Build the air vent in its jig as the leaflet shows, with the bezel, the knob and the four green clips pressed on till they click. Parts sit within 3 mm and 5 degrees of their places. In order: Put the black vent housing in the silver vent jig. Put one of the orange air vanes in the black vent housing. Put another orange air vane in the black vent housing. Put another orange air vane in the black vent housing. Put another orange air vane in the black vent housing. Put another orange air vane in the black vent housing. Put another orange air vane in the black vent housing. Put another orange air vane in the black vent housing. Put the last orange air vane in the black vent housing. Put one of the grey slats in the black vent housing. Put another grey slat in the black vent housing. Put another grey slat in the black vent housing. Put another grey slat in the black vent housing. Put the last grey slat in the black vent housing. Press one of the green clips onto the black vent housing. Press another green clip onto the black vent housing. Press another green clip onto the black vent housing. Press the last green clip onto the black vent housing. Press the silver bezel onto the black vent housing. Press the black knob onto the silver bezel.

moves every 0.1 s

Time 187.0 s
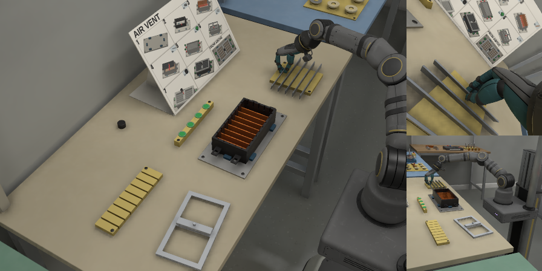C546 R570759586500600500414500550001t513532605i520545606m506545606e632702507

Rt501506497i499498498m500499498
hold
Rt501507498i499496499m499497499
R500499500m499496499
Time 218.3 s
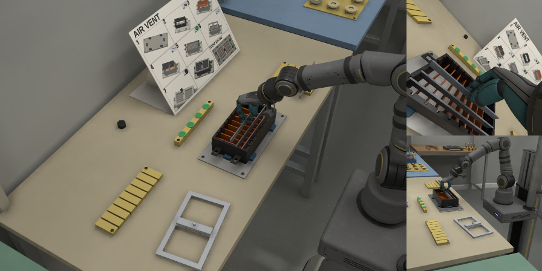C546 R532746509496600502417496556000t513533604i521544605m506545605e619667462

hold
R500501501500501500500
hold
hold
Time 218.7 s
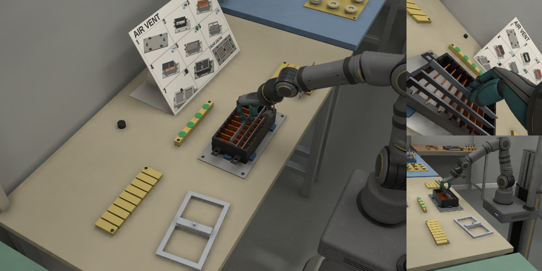C546 R532746509496600502417496556000t513533604i521544605m506545605e619667462

hold
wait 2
R500500501
R499500502500501500500
hold
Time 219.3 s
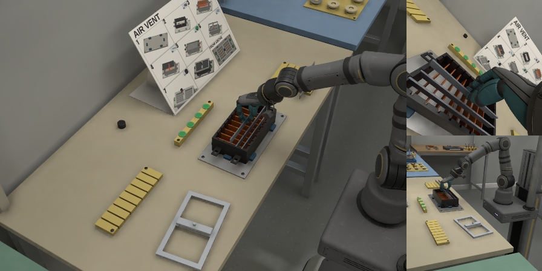C546 R532746510496600502418496557000t513533604i521544605m506545605e619667462

Rt502505499
R500500500501501499500t500503499i499497499
hold
R499500500501500499500
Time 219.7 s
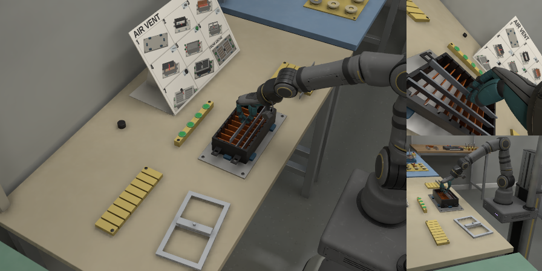C546 R532746510497600503418496557000t513532604i520544605m506545605e619667462

R499500500
R499500500501500500500
hold
hold
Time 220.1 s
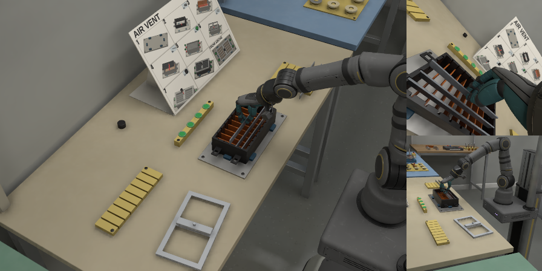C546 R532746510497600504418496557000t512532604i520544605m506545605e618667462

hold
hold
hold
hold
R500501501
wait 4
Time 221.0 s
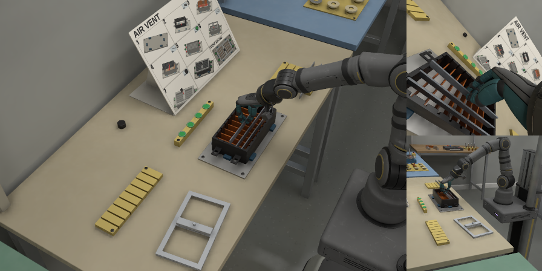C546 R532746510497600504418495557000t512532604i520544605m506545605e618667462

R500501500
R500502500501500499500
R500504500
R500505500502500500500
R500506501502500501500
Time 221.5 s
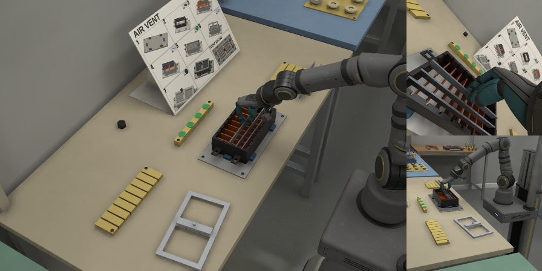C546 R532748510498600505418495557000t512532604i520544605m506545605e618667462

R500507500502500502500t501504499i499498499
Rt500501500i500499500m500499500
Rt500499500i500501500m500501500
Rt500499500i500501500m500502500
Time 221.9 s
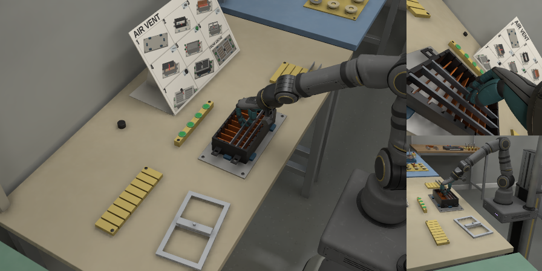C546 R532749510496600507418493557001t512531604i520544606m506546605e617667462

Rt500498500i500502500m500502500
Ri500502500m500502500
Ri500503500m500502500
Ri500504500
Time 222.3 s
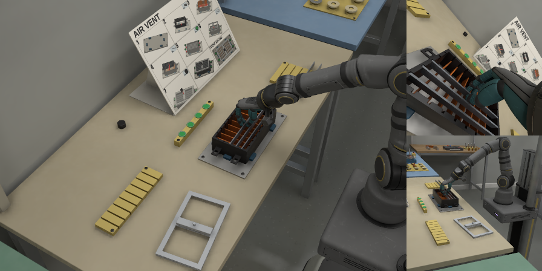C546 R532749510496600507418493557005t512530604i520546605m506548605e617667462

hold
hold
hold
R500493500
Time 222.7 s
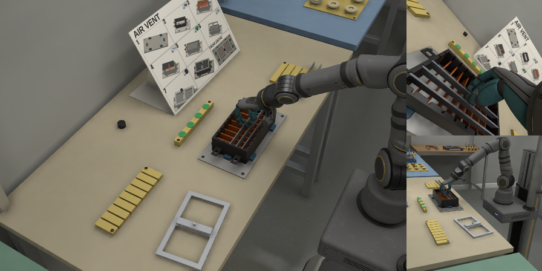C546 R532749510496600507418493557007t512530604i520550606m506549605e617667462

R501484502t500497500i500502500m500502500
R507474509m500503500
R514470518
R525477531499499499500
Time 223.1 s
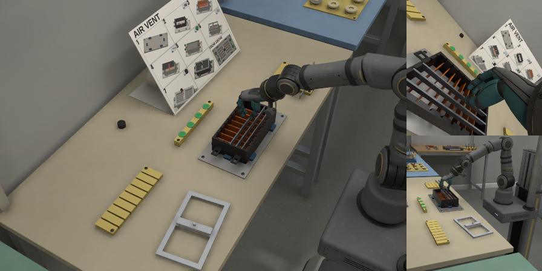C546 R534742513496600507419493558012t512527604i520551606m506552605e619666457

R534488542499498499500
R540496551498497499500e513502518
R544500555e520504530
R545502557498497499500e525507536
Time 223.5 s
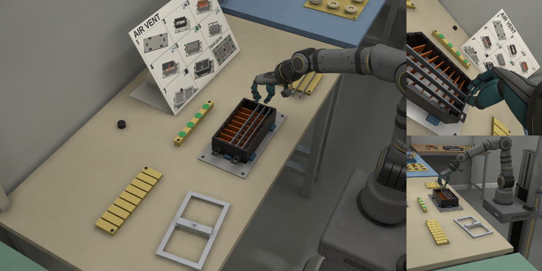C546 R547740528497600505417495556012t512527604i520551606m506552605e622666460

R546502557e527510538
R546503557499498499500
R546503557499498499500
R545503556499498499500
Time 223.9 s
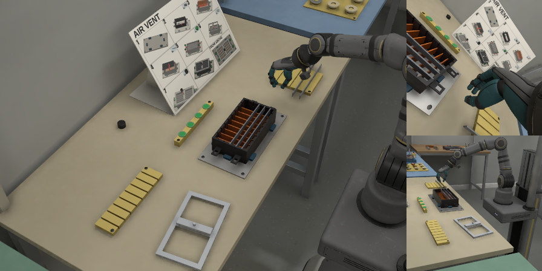C546 R562741546498600503416496553012t512527604i520551606m506552605e630670472

R545503556498498499500
R545503556498498499500
R546504556499498498500
R545507555499498498500
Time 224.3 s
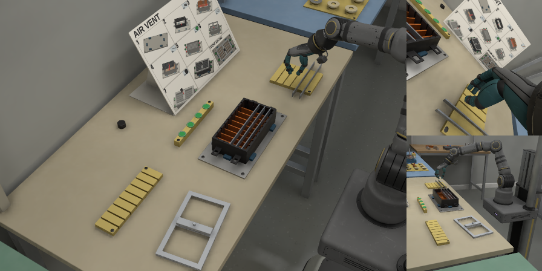C546 R576742563499600501414498551012t512527604i520552606m506552605e637677484

R542513552
R531524539499499499500
R520534525
R509536511
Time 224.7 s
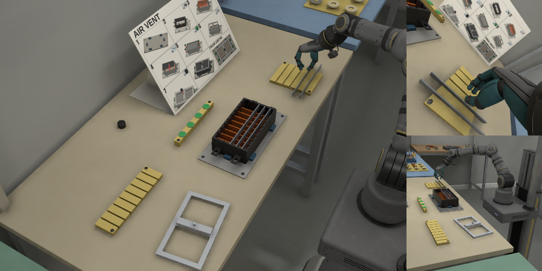C546 R586749575500600500414500550012t512527604i520552606m506552605e641686494

R503533505
R501526501
R500521500
hold
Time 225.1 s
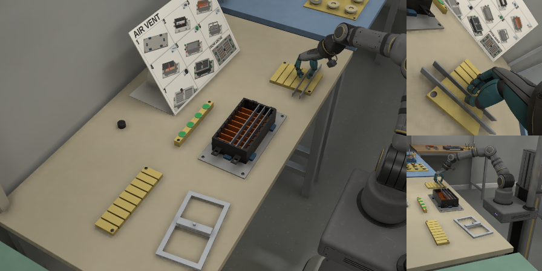C546 R587758576500600500414500550012t512527604i520552606m506552605e642689496

R499507500
hold
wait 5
R499500499i499501500
hold
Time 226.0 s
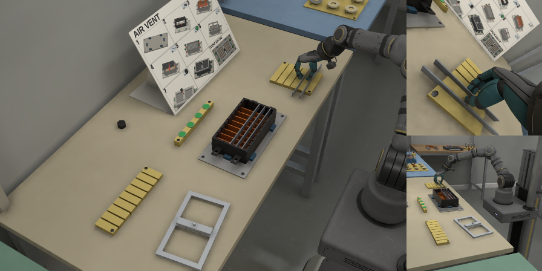C546 R587759576500600500414500550012t512527604i520551605m506552605e642690497

hold
Ri500501500
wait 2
R500500501
Rt500502500i501498500m500498500
Rt500504500i501495500m500495500
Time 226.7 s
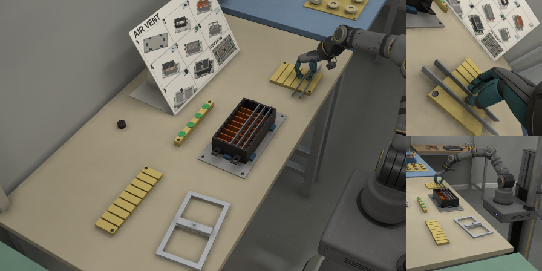C546 R587759576500600500414500550012t512527604i520552605m506551605e642690497

hold
R499499500t500504500i500495500m500495500
Rt500503500i500495500m500495500
Rt500503500i500495500m500495500
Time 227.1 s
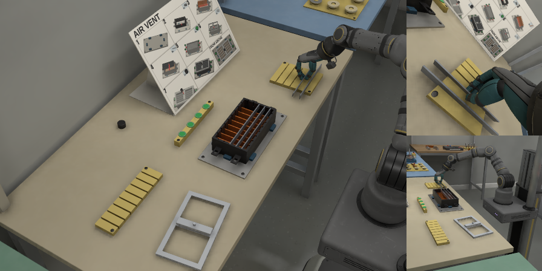C546 R587759576500600500414500550001t512531604i521546606m506545606e642690497

R500498500t501500500i499498500m500499500
R500491500t501505498i499498498m499498498
R500482500
R499467500t500506498i499497499m500497498
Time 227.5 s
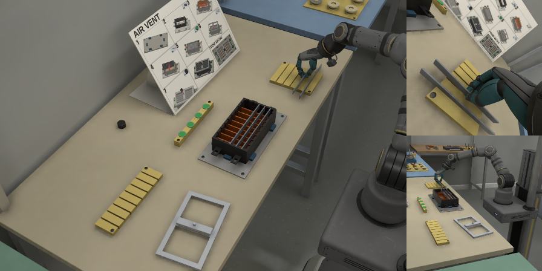C546 R587755576500600500414500550000t513532604i520545605m505545605e642689496

R496456497m500497499
R485455484
R473461470e492475476
R461474457
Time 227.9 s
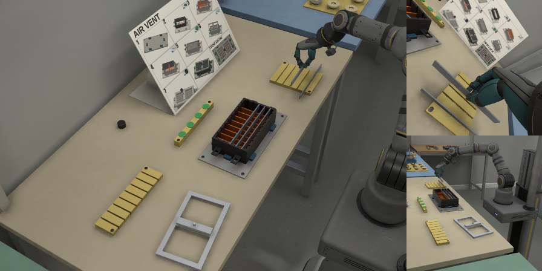C546 R582742570500600500414500550000t512532604i520545606m505545605e639683491

R455485449501500500500
R451492445
R450495444500500501500
R450496444
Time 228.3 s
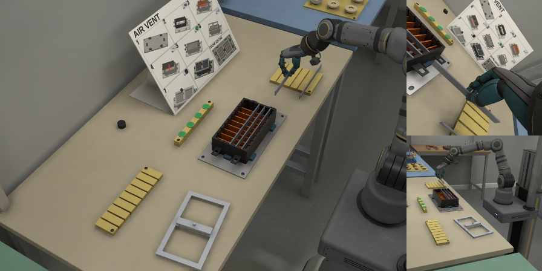C546 R566739554499600501414499551000t512532604i520545606m505545605e634674481

R450496444500500501500
R450496443
R450497443500500501500
R450496443500499501500
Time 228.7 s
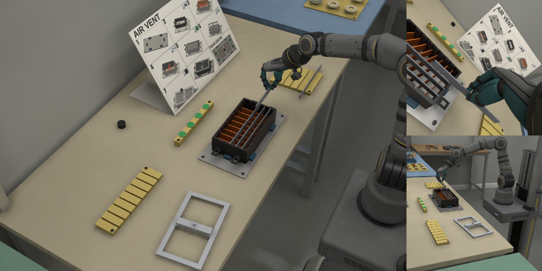C546 R550738536499600502414498551000t512532604i520545606m505545605e627669471

R450496444500499502500
R451496445
R453497448
R461504456500500501500
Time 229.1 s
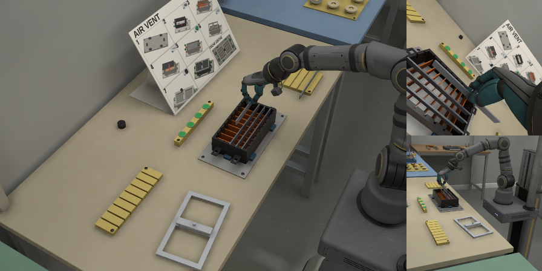C546 R534737519497600502413497550000t512532604i520545606m505545605e620667464

R470511466
R481515480
R490515490
R496511497
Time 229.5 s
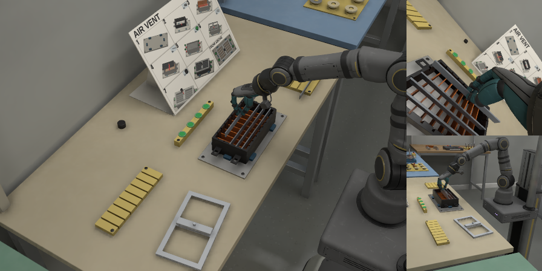C546 R528741512497600502414496550000t512532604i520545606m505545605e618667464

R499507499
hold
R500502501
hold
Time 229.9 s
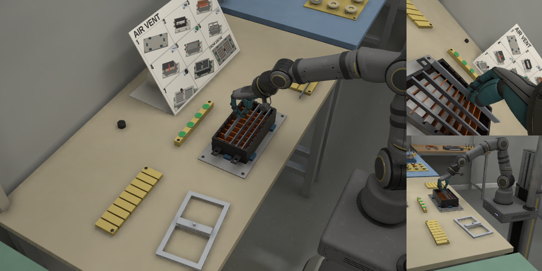C546 R528742512497600502414496550000t512532604i520545606m505545605e617668465

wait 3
R500500500
hold
R499501500499500501500
R499503500498499501500
R499504500498499501500
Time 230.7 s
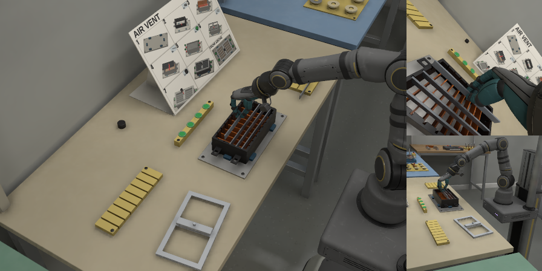C546 R528743512496600501413496550000t512532604i520545606m505545605e617668465

R499504500498499501500
R499504501t499504499m500497499
R499504501
R499503501
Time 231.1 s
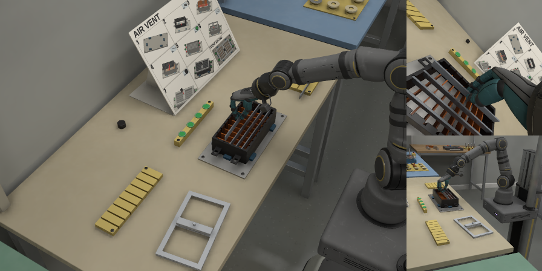C546 R528744512495600499413496549000t512532604i520544605m506544605e617668467

R499503501
R500504500
hold
R500503500500501500500
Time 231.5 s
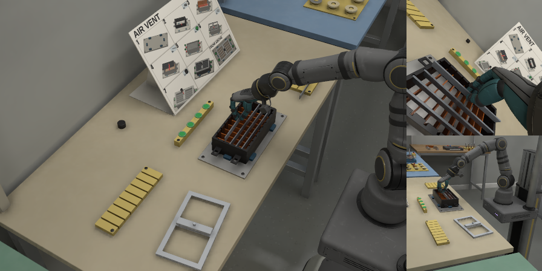C546 R527745512495600499413496549000t512532604i520544605m506544605e617668467

hold
hold
hold
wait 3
R501502500500501500500
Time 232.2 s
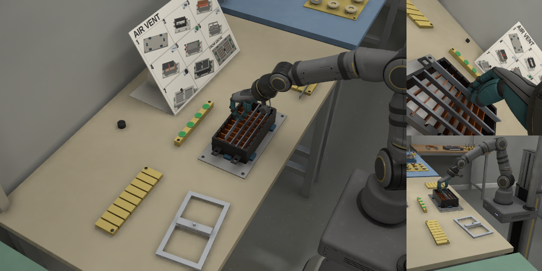C546 R527745512495600500413496550000t511532604i520544605m506544605e617668467

hold
Rt501505499i500499499
hold
R501503501
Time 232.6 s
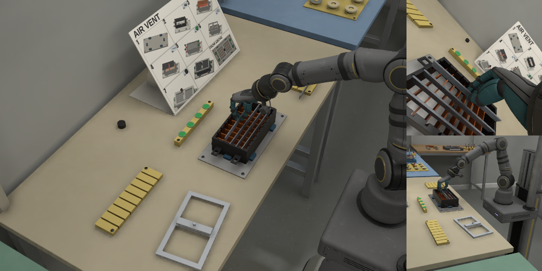C546 R527745512495600500414496551000t511532604i520544605m506544605e617668467

hold
hold
hold
Rt501505499m499496498
hold
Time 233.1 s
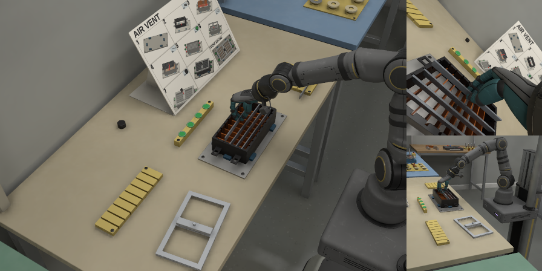C546 R528746512495600500414496551000t512532604i520544605m506544605e617668467

hold
R500500501
R500498501
R500497501500501500500
